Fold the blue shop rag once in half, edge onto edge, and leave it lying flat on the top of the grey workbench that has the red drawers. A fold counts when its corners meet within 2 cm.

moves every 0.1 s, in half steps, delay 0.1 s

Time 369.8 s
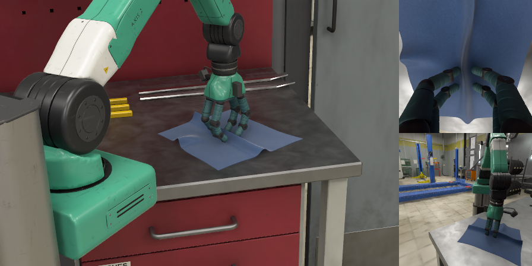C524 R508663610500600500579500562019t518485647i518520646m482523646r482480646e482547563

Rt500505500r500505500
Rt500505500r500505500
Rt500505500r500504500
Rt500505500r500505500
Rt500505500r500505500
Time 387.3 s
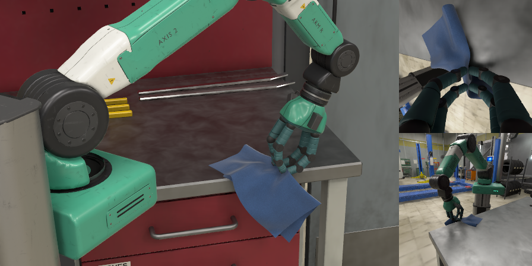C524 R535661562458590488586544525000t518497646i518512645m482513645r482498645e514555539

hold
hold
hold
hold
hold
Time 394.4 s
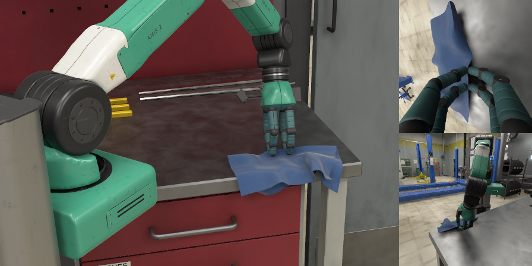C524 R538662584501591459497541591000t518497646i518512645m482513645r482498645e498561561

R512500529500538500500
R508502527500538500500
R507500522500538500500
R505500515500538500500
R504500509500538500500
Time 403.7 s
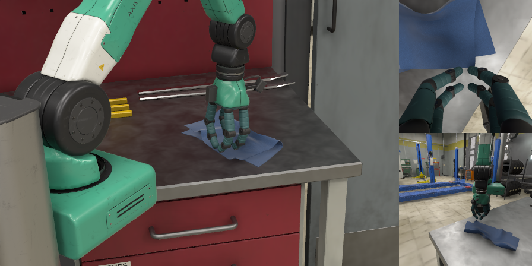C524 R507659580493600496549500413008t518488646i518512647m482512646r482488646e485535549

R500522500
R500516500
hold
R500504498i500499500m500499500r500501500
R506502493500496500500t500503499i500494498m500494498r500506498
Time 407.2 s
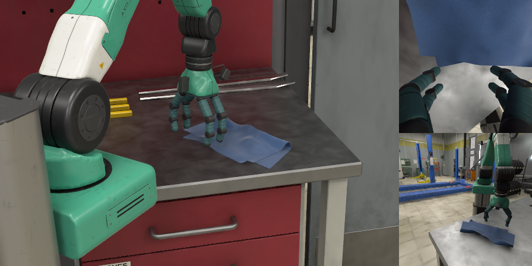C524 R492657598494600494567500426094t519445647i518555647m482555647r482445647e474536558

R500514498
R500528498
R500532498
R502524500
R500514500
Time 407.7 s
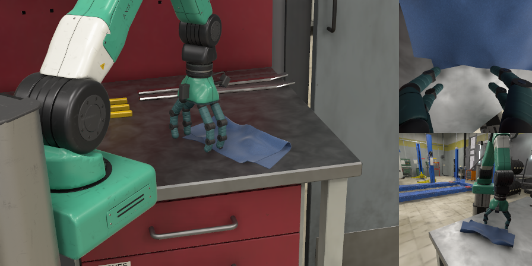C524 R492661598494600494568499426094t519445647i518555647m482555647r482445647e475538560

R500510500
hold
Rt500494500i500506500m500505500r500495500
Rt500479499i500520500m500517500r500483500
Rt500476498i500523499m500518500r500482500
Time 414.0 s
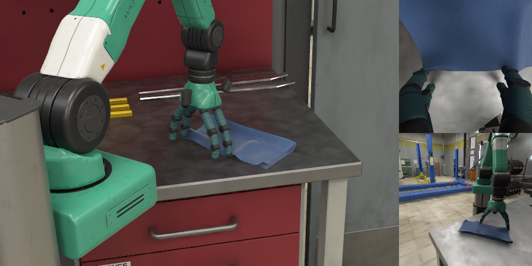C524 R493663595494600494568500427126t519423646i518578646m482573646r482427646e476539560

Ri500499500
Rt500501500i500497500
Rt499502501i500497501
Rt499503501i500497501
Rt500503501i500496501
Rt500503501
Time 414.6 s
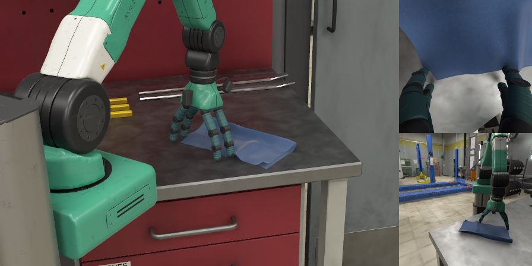C524 R493663594494600494568500427126t518425646i518576646m482574646r482426647e477539560

Rt500503501i500496501
Ri500496502
hold
Rt500502501
hold
R500498500
R500488500i500496501
R500470500
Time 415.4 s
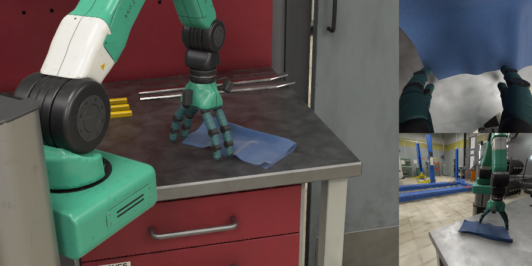C524 R493662594494600494568500427126t518427647i518573647m482574646r482426647e476538559

R500444500i500499500
R506426499t500499499i500502499
R521424499503498497500i500503499
R535432500505496495500
R543436500505494495500
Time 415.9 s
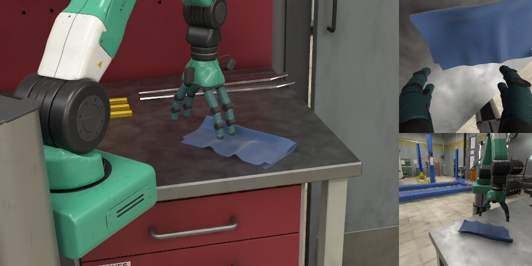C524 R497647594496600496569500428126t518426646i518573647m482574646r482426647e474530551

R546436498505494495500
R546434498506494493500
R537444498506496493500
R523468499
hold
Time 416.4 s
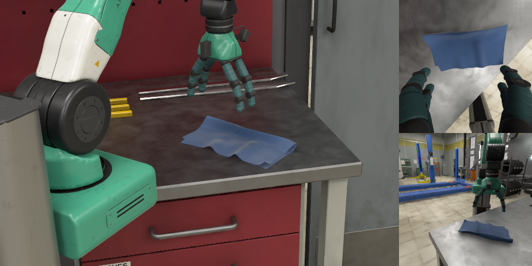C524 R506633594500600500572500430126t518426646i518574647m482574646r482426647e474524544

hold
hold
R498500500
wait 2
R496530489498494501500t500503500i500496500m500496500r500504500
R495562478495488505500t500506500i500495500m500495500r500505500
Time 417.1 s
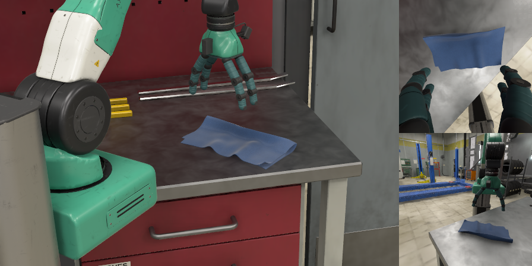C524 R506633594500600500572500430126t518426646i518574647m482574646r482426647e474524544

R492582471492486506500t500506500i500495500m500495500r500505500
R492582471493486504500t500503500i500499500m500499500r500501500
R492580471493488504500t500506502i500489503m500489503r500511503
R492578473493488504500t500501500i500498500m500498500r500502500
R496566483495492503500t500507502i500487502m500487502r500513502
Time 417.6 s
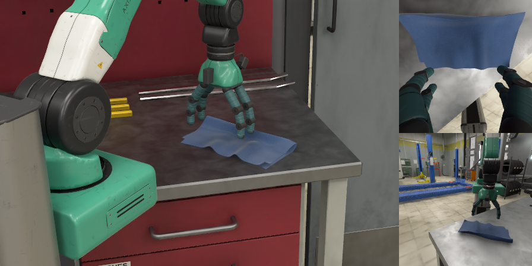C524 R504652587496600494579499439113t518435647i518564648m482564648r482436648e480533551

R498548491t500498500i500504499m500503499r500496499
R500530498t500498499i500505498r500496498
R500522500i500507498m500507498
R500516502r500497499
R500512500
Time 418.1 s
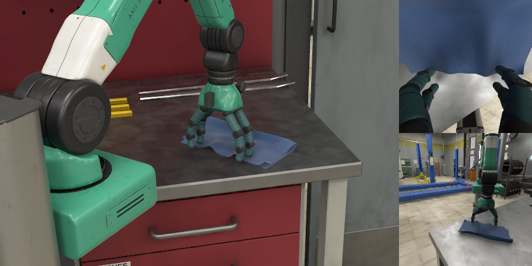C524 R504662586496600492581499441116t518434647i518566647m482566647r482435647e483538555

hold
R500504500t500497500i500503500m500503500r500498500
R498504501t501497500r500498500
R495504503t501495500i500505500m500504500r500496500
R495504503t501496500i500505500
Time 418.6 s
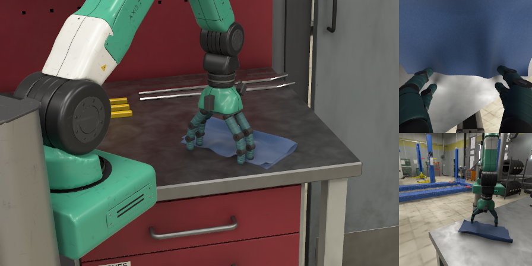C524 R504663586496600493581499441122t518431646i518569647m482569647r482431647e483538555

R495504503t500494500i500507499m500504500r500496500
R495502503t500495500r500497500
R493502503i500504500
R495502503t500499500
hold
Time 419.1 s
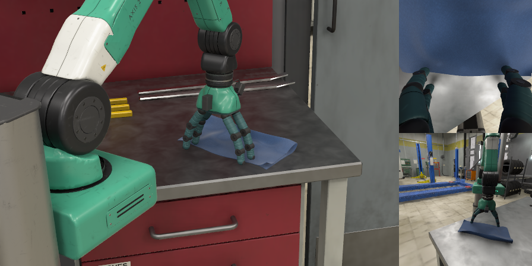C524 R503663587496600493581499441126t519424646i518577646m482574646r482426646e482538555

Rt499501500i500499500
Ri500498500
Ri500497500
Rt500502501
Ri500497501
hold
R500496500t500502501i500497501
R500486500t500503501
R500464500i500497501
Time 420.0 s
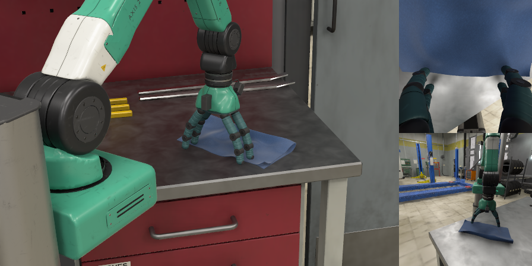C524 R502662587496600493581499441126t518426647i518574646m482574646r482426646e482537555

R500440500t501500500i500500501
R497424503502500499500t500499499i500501500
R492420515505500497500
R489420522505500497500
R488422526507500497500
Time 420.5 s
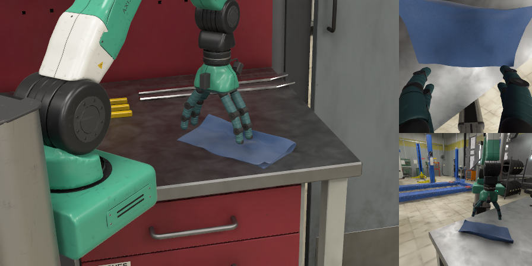C524 R502647588497600495581499441126t518426646i518574647m482574646r482426646e476528548

R488422526507500496500
R488422526507500496500
R491438522505498497500
R495468513
hold
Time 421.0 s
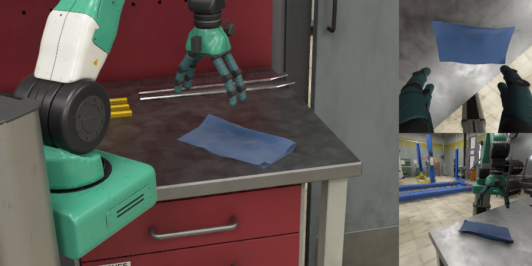C524 R499630594500600500581500441126t518426646i518574647m482574646r482426646e470521543

R502500500
hold
hold
hold
hold
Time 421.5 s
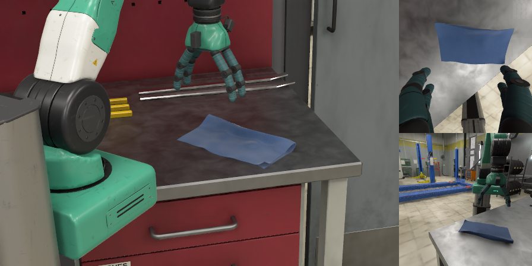C524 R499629595500600500581500442126t518426646i518574647m482574646r482426646e469521542

hold
hold
hold
hold
hold
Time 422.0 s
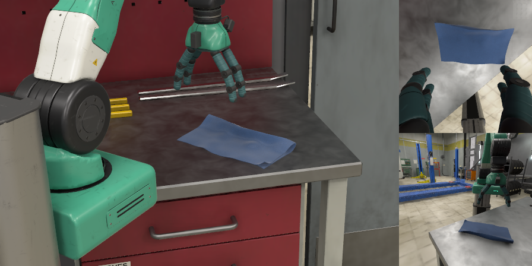C524 R499629595500600500581500442126t518426646i518574647m482574646r482426646e469521542

done
